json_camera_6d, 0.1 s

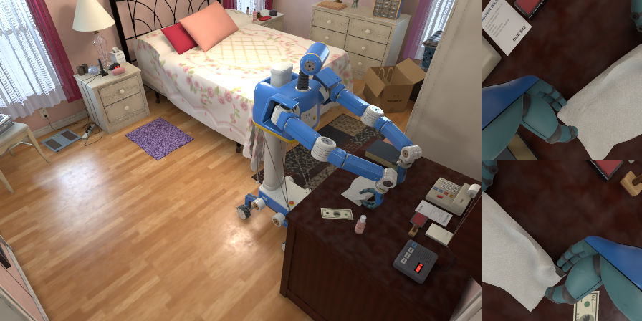R 642 194 1657, -51 14 85, 47 88 13, 44, tips 15 17 124, 21 76 125, 4 76 125. L 804 98 1764, -48 20 86, -50 -86 -8, 44, tips 15 -17 124, 21 -76 126, 4 -77 126. Base. Camera 2121, -2 -75 -66
{"right": {"position": [0.642, 0.194, 1.657], "rotation": [0.726, -0.463, 0.509, 0.465, 0.875, 0.133], "gripper": 0.044, "thumb": [0.015, 0.017, 0.124], "index": [0.021, 0.076, 0.125], "middle": [0.004, 0.076, 0.125]}, "left": {"position": [0.804, 0.098, 1.764], "rotation": [-0.725, 0.464, -0.510, -0.499, -0.863, -0.076], "gripper": 0.044, "thumb": [0.015, -0.017, 0.124], "index": [0.021, -0.076, 0.126], "middle": [0.004, -0.077, 0.126]}, "base": [0.000, 0.000, 0.000]}

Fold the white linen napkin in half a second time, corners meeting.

{"right": {"position": [0.643, 0.194, 1.656], "rotation": [0.725, -0.462, 0.511, 0.475, 0.872, 0.114], "gripper": 0.044, "thumb": [0.015, 0.016, 0.124], "index": [0.021, 0.076, 0.125], "middle": [0.004, 0.076, 0.125]}, "left": {"position": [0.805, 0.098, 1.764], "rotation": [-0.724, 0.464, -0.510, -0.498, -0.864, -0.077], "gripper": 0.045, "thumb": [0.015, -0.018, 0.124], "index": [0.021, -0.077, 0.125], "middle": [0.004, -0.076, 0.126]}, "base": [0.000, 0.000, 0.000]}
